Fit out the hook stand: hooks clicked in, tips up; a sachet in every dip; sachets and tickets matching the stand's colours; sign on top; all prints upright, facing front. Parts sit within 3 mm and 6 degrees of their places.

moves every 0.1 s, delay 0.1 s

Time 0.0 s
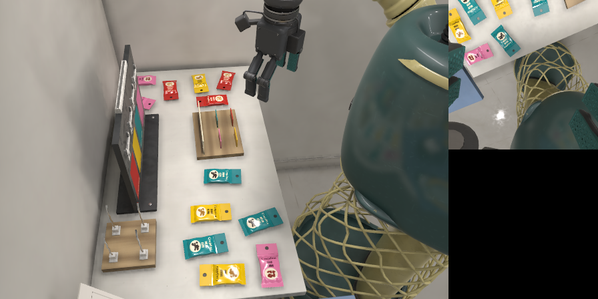C549 R526622407500600500557500582112e557568523

hold
B499500503
B497500510
B494500521
B491500532
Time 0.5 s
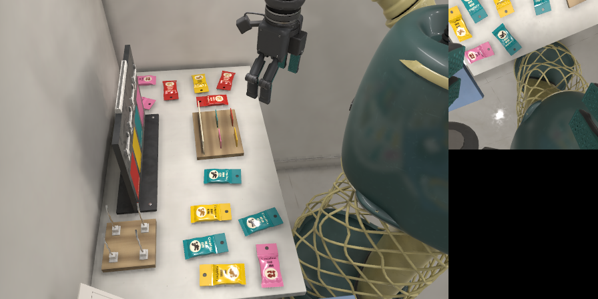C549 R529622401500600500553500585112e555568520

R501500498 B489500542
B486499550
R500500499 B484499558
B482499565
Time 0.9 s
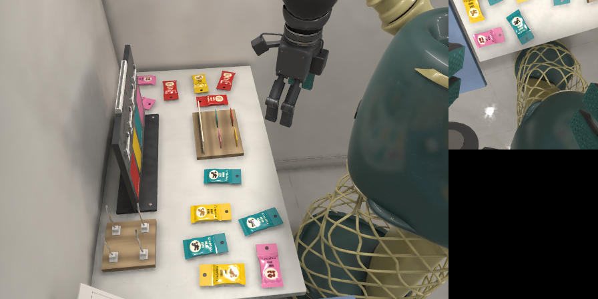C549 R539622381500600500539500592112e547568504

B480499570
B479499575
R501500499 B478498578
B477498580
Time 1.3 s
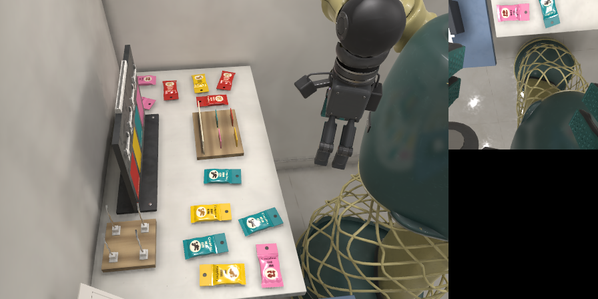C549 R556622358500600500520500598112e538568477

B478498578
B478498577
R500499501 B478498574
B480499569
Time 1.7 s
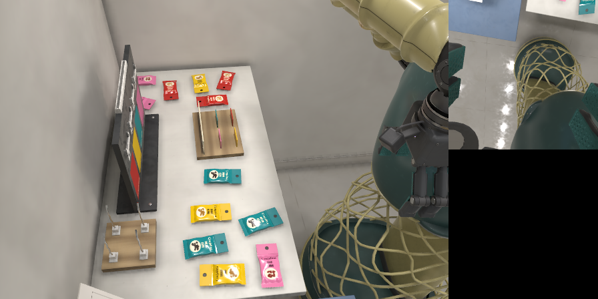C549 R585622335500600500494500600112e537568448

B482499564
R499500501 B484499559
B486499551
B488499541
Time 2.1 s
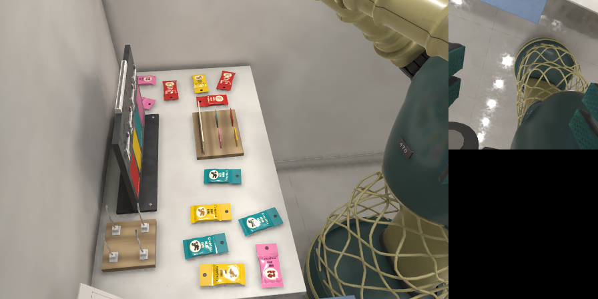C549 R604622325500600500478500598112e540568427

B491499531
R499500501 B494500521
B497500511
R498500501
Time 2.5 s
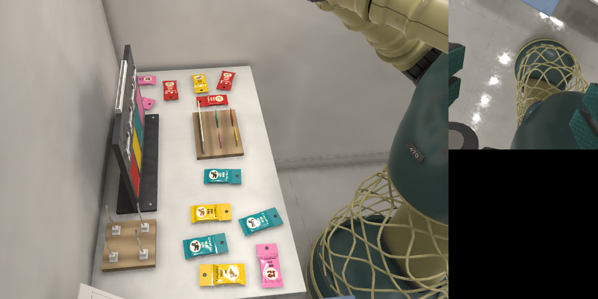C549 R613622322500600500472500596112e542568419

hold
hold
hold
R488505507501508499460
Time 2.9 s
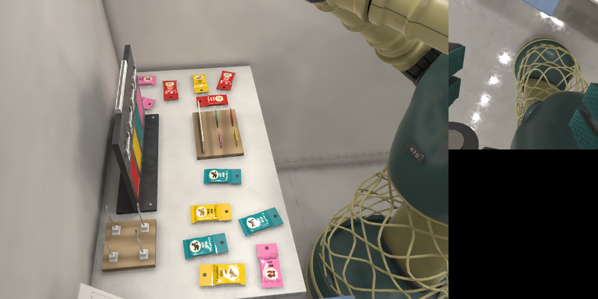C549 R613623322500600500473500596112e542568419

R473512515503516498460
R459517523504523497460
R453520527505528497460
R450521529506530497460
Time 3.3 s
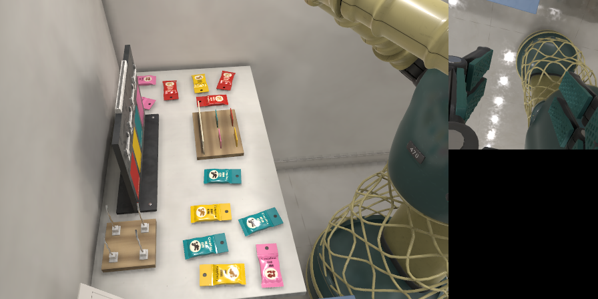C549 R597629331505600505504495600058e535570433

R450521529506531497472
R449522529505531497500
R449522529505530498500
R449522528506529498500
